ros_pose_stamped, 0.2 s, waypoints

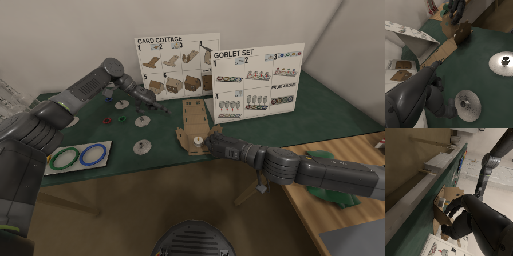R 460 -69 54, 87 15 -48, -17 99 0, 25, tips 15 24 124, 24 65 125, 6 65 125, -10 40 66, -22 39 59. L 606 232 38, -1 5 -100, -2 100 5, 61, tips 16 -18 107, 26 -143 97, 6 -43 74, -10 -40 66, -22 -39 60. Base. Head 3 40. Camera 164 5 473, 64 4 -77, 5 -100 -1
right_pose: {position: {x: 0.4598, y: -0.0687, z: 0.0544}, orientation: {x: -0.073, y: 0.856, z: 0.043, w: 0.511}}
right_gripper: {position: 0.0253}
right_thumb: {thumb_x: 0.0154, thumb_y: 0.0245, thumb_z: 0.1243}
right_index: {index_x: 0.0238, index_y: 0.0650, index_z: 0.1253}
right_middle: {middle_x: 0.0059, middle_y: 0.0646, middle_z: 0.1252}
right_ring: {ring_x: -0.0098, ring_y: 0.0403, ring_z: 0.0664}
right_little: {little_x: -0.0216, little_y: 0.0390, little_z: 0.0593}
left_pose: {position: {x: 0.6061, y: 0.2319, z: 0.0379}, orientation: {x: 0.012, y: -1.000, z: -0.026, w: 0.002}}
left_gripper: {position: 0.0608}
left_thumb: {thumb_x: 0.0158, thumb_y: -0.0175, thumb_z: 0.1067}
left_index: {index_x: 0.0264, index_y: -0.1433, index_z: 0.0965}
left_middle: {middle_x: 0.0062, middle_y: -0.0434, middle_z: 0.0741}
left_ring: {ring_x: -0.0099, ring_y: -0.0404, ring_z: 0.0659}
left_little: {little_x: -0.0216, little_y: -0.0393, little_z: 0.0599}
base: {forward: 0.0000, left: 0.0000, turn_left: 0.000}
head: {pan: 0.053, tilt: 0.699}

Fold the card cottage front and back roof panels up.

right_pose: {position: {x: 0.4595, y: -0.0687, z: 0.0544}, orientation: {x: -0.073, y: 0.855, z: 0.043, w: 0.512}}
right_gripper: {position: 0.0175}
right_thumb: {thumb_x: 0.0154, thumb_y: 0.0285, thumb_z: 0.1243}
right_index: {index_x: 0.0238, index_y: 0.0600, index_z: 0.1253}
right_middle: {middle_x: 0.0059, middle_y: 0.0597, middle_z: 0.1252}
right_ring: {ring_x: -0.0106, ring_y: 0.0404, ring_z: 0.0659}
right_little: {little_x: -0.0214, little_y: 0.0391, little_z: 0.0592}
left_pose: {position: {x: 0.6384, y: 0.2326, z: 0.0291}, orientation: {x: 0.007, y: -0.999, z: -0.042, w: -0.001}}
left_thumb: {thumb_x: 0.0157, thumb_y: -0.0171, thumb_z: 0.1065}
left_index: {index_x: 0.0264, index_y: -0.1432, index_z: 0.0966}
left_middle: {middle_x: 0.0062, middle_y: -0.0434, middle_z: 0.0742}
left_ring: {ring_x: -0.0100, ring_y: -0.0404, ring_z: 0.0660}
left_little: {little_x: -0.0214, little_y: -0.0393, little_z: 0.0599}
base: {forward: -0.0001, left: 0.0001, turn_left: 0.000}
